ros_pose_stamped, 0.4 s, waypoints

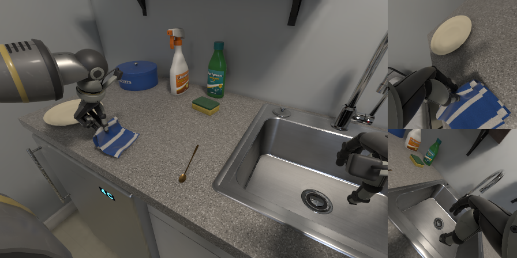R 540 -59 1062, 17 4 -98, 97 17 18, 51, tips 12 7 104, 20 71 105, 6 71 105, -8 34 55, -18 32 50. L 513 521 957, 7 -28 -96, 22 -93 29, 0, tips 12 -30 105, 21 -39 105, 5 -41 105, -9 -36 47, -18 -35 43. Camera 255 45 1290, 70 42 -58, 52 -86 0
right_pose: {position: {x: 0.5397, y: -0.0592, z: 1.0618}, orientation: {x: 0.639, y: 0.764, z: 0.069, w: 0.055}}
right_gripper: {position: 0.0507}
right_thumb: {thumb_x: 0.0122, thumb_y: 0.0075, thumb_z: 0.1045}
right_index: {index_x: 0.0200, index_y: 0.0708, index_z: 0.1052}
right_middle: {middle_x: 0.0055, middle_y: 0.0708, middle_z: 0.1055}
right_ring: {ring_x: -0.0082, ring_y: 0.0342, ring_z: 0.0553}
right_little: {little_x: -0.0177, little_y: 0.0324, little_z: 0.0499}
left_pose: {position: {x: 0.5132, y: 0.5212, z: 0.9567}, orientation: {x: 0.983, y: 0.114, z: 0.017, w: 0.146}}
left_gripper: {position: 0.0000}
left_thumb: {thumb_x: 0.0116, thumb_y: -0.0297, thumb_z: 0.1052}
left_index: {index_x: 0.0212, index_y: -0.0391, index_z: 0.1046}
left_middle: {middle_x: 0.0052, middle_y: -0.0411, middle_z: 0.1052}
left_ring: {ring_x: -0.0086, ring_y: -0.0359, ring_z: 0.0468}
left_little: {little_x: -0.0181, little_y: -0.0348, little_z: 0.0426}

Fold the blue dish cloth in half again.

right_pose: {position: {x: 0.5398, y: -0.0593, z: 1.0617}, orientation: {x: 0.639, y: 0.764, z: 0.069, w: 0.055}}
right_gripper: {position: 0.0511}
right_thumb: {thumb_x: 0.0121, thumb_y: 0.0078, thumb_z: 0.1045}
right_index: {index_x: 0.0208, index_y: 0.0701, index_z: 0.1053}
right_middle: {middle_x: 0.0055, middle_y: 0.0702, middle_z: 0.1056}
right_little: {little_x: -0.0174, little_y: 0.0325, little_z: 0.0500}
left_pose: {position: {x: 0.5072, y: 0.5465, z: 0.9357}, orientation: {x: 0.978, y: 0.112, z: 0.022, w: 0.172}}
left_thumb: {thumb_x: 0.0166, thumb_y: -0.0628, thumb_z: 0.0886}
left_index: {index_x: 0.0149, index_y: -0.0264, index_z: 0.0976}
left_middle: {middle_x: 0.0036, middle_y: -0.0272, middle_z: 0.0962}
left_ring: {ring_x: -0.0087, ring_y: -0.0361, ring_z: 0.0465}
left_little: {little_x: -0.0177, little_y: -0.0348, little_z: 0.0427}
